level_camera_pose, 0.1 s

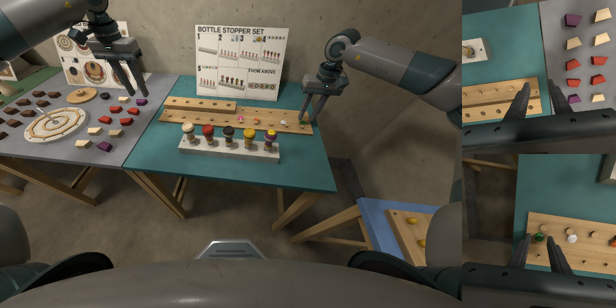R 318 429 511, 0 100 0, -99 0 13, 38. L -342 322 522, 0 100 0, -99 0 13, 42. Base. Camera 474, 0 80 59, 100 0 0
R579607378500600500401500513038 L415581380500600500401500513042 B500500500

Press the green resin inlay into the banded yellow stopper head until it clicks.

R579611378
